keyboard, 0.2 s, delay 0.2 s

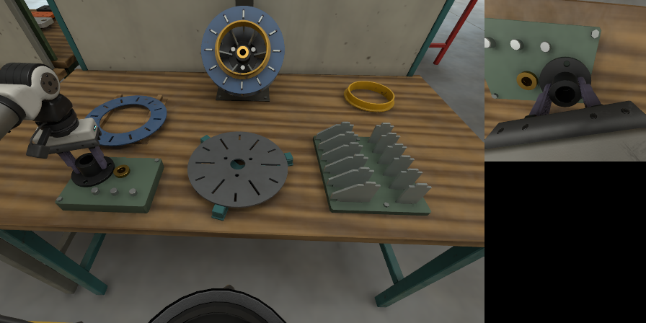R -379 443 396, 0 100 0, -97 0 -26, 49. Base. Camera 499, 0 73 68, 100 0 0

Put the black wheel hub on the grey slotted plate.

> r18 x10
